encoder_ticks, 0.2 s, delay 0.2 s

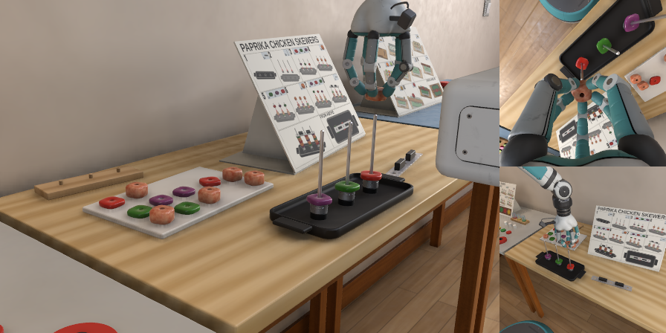R joints 33 17 119 0 44 -28, 439 -240 200, 0 0 -100, 100 -9 0, 28, tips 0 -22 147, 21 -6 146, 13 18 147, -14 18 146, -22 -7 147. Torso joints 780. Base. Camera 17 628 334, 61 -74 -29, -77 -63 0
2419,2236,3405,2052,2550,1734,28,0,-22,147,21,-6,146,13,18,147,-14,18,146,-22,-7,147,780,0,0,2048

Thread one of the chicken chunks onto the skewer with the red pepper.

2418,2261,3412,2052,2517,1734,13,0,-12,143,9,-5,140,5,8,141,-7,7,140,-9,-3,141,780,0,0,2048
